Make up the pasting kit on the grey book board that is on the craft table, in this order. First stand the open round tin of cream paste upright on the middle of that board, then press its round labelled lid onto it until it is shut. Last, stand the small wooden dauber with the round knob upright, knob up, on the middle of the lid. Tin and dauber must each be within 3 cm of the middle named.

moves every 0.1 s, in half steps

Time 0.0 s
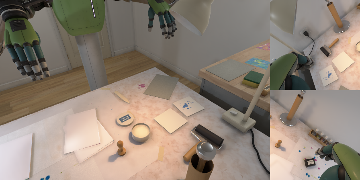C536 R428551358500600500549500413096t515488623i521606624m504606625r487607622l472604602e349549404 L523551421500600501451500587096t515512623i521394624m504394625r487393622l472396602e557536505

hold
hold
Li501500500r500511501l500502501
Li502500500m501500500r500542494l502524507
Li502500500m502500500r502563467l506554496
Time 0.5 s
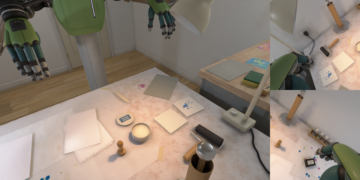C536 R428551358500600500549500413096t515488623i521606624m504606625r487607622l472604602e349549404 L522551421500600501451500587096t515512623i523395624m505394625r487425619l473413608e558536505

Lr503549448l507560468
Lr502521458l505536455
Ll501509466
Ll500499485
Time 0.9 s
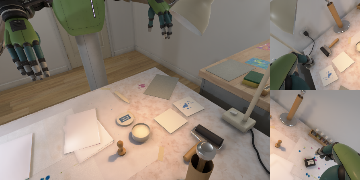C536 R428551358500600500549500413096t515488623i521606624m504606625r487607622l472604602e349549404 L523551421500600501451500587096t515512623i523394624m506394625r490461570l478462563e557536505

Lr500500498
L495510489r500500498
L490524470500502500500r500500498l500500498
L483540451500504500500r500500498
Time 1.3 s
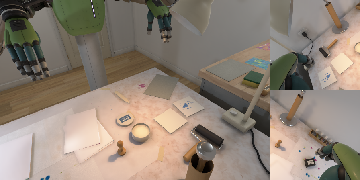C536 R428551358500600500549500413096t515488623i521606624m504606625r487607622l472604602e349549404 L521554417500600501452500588096t515512623i523394624m506394625r490461568l478461560e557538503

L479554436500506500500
L474562426500508500500r500499499
L473566421500508500500r500499499
L473568419498508500500
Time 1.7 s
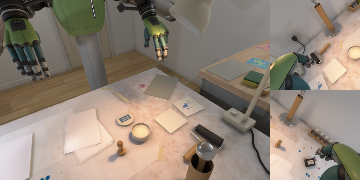C536 R428551358500600500549500413096t515488623i521606624m504606625r487607622l472604602e349549404 L516566403500600501456499590096t515512623i523394624m506394625r490460567l478461559e551546492

L473566419498508500500
L473566419498508500500
L473566421498508500500
L473568419498508500500
